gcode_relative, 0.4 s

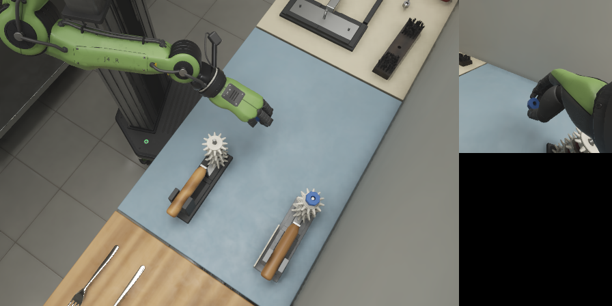R 403 -326 123, 30 13 -94, 88 -41 23, 22, tips 15 28 124, 24 65 126, 6 64 125, -10 42 56. Base. Camera 438 -731 916, -9 35 -93, 98 22 -1

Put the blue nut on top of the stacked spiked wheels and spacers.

G91 G1 X-36.4 Y-41.5 Z29.5 A2.3 B2.3 C3.7 S7.5
